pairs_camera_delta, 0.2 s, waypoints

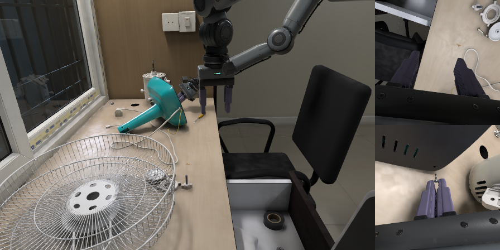R -64 -110 1319, -73 62 29, -54 -78 31, 7. L 81 -49 760, 3 92 40, -100 6 -7, 60. Base. Camera 461, -3 -92 -40

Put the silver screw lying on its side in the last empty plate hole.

R: position x=-4 y=+1 z=-4 rotation rx=+0.0 ry=-0.1 rz=+0.0 grip=-7 | L: position x=+0 y=+0 z=+0 | base forward=+0 left=+0 turn_left=+0.0
